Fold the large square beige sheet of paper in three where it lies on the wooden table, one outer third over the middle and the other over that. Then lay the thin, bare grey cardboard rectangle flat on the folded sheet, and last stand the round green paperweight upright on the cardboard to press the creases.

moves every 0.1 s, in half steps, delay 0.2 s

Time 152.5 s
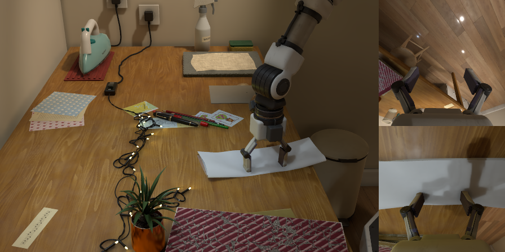C529 R547651479501600497599500515081e591539513 L652594370500600500572500430096e700499419

R477502503497544501500
R479502504497544501500
R479502504497546501500
R479502504497546501500
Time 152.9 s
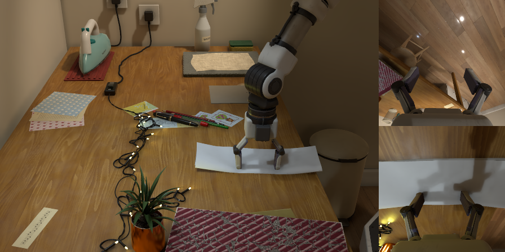C529 R543651479500600496600500490081e590542514 L652594370500600500572500430096e700499419

R476502502496544502500
R475502504494542503500
R473502503490540506500
R473502503490540506500
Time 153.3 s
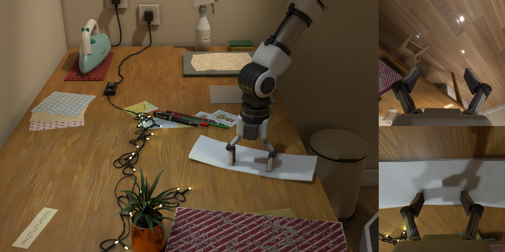C529 R538651480497600494592500460081e589544515 L652594370500600500572500430096e700499419

R471502502490538508500
R471502502490538508500
R473502503490538508500
R473502503492540509500
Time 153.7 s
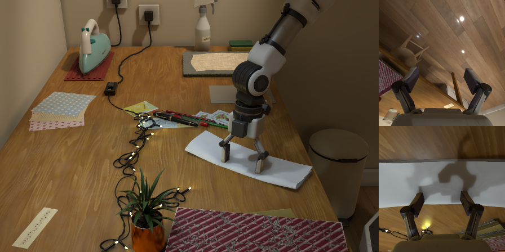C529 R533651480492599489581500441081e588545517 L652594370500600500572500430096e700499419

R473502503492540509500
R475502504494540510500
R475502504494540510500
R475502504494540510500
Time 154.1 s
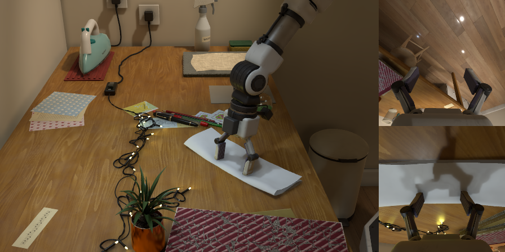C529 R527651480484598487561500421081e588546518 L652594370500600500572500430096e700499419

R476502502495540509500
R479502504498540508500
R480502502498542508500
R482502503499542509500
